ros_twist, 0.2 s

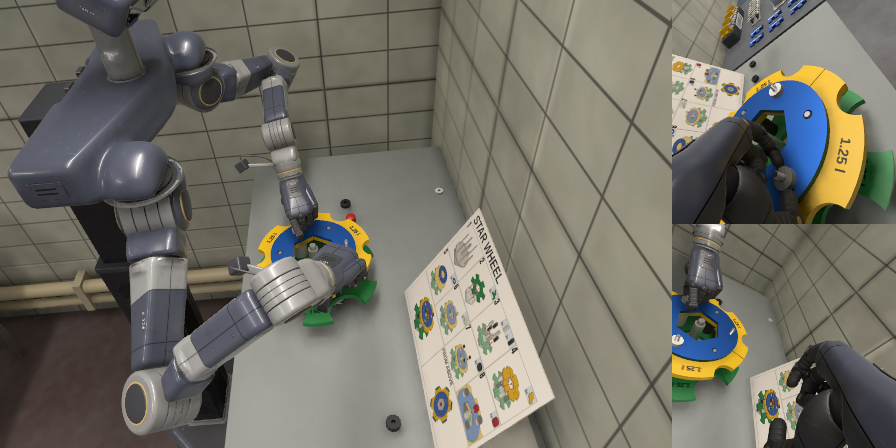R 372 -297 313, 10 18 -98, 46 86 21, 22, tips 17 21 107, 17 72 108, 6 44 74, -10 40 66, -21 39 60. L 280 26 139, 3 0 -100, -25 97 -1, 15, tips 17 -26 107, 18 -66 109, 6 -45 63, -11 -43 56, -22 -42 51. Base. Camera 396 -831 974, -2 72 -69, 100 -4 -7

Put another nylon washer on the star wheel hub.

right_twist: {linear: {x: 0.000, y: 0.000, z: 0.000}, angular: {x: 0.00, y: 0.00, z: 0.00}}
right_gripper: {position: 0.022}
right_thumb: {thumb_x: 0.000, thumb_y: 0.000, thumb_z: 0.000}
right_index: {index_x: 0.000, index_y: 0.000, index_z: 0.000}
right_middle: {middle_x: 0.000, middle_y: 0.000, middle_z: 0.000}
right_ring: {ring_x: 0.000, ring_y: 0.000, ring_z: 0.000}
right_little: {little_x: 0.000, little_y: 0.000, little_z: 0.000}
left_twist: {linear: {x: 0.000, y: 0.000, z: 0.000}, angular: {x: 0.00, y: 0.00, z: 0.00}}
left_gripper: {position: 0.034}
left_thumb: {thumb_x: -0.015, thumb_y: 0.065, thumb_z: 0.038}
left_index: {index_x: -0.015, index_y: -0.080, index_z: 0.043}
left_middle: {middle_x: 0.000, middle_y: 0.006, middle_z: 0.032}
left_ring: {ring_x: 0.001, ring_y: 0.007, ring_z: 0.021}
left_little: {little_x: -0.002, little_y: 0.005, little_z: 0.015}
cmd_vel: {linear: {x: 0.000, y: 0.000}, angular: {z: 0.00}}
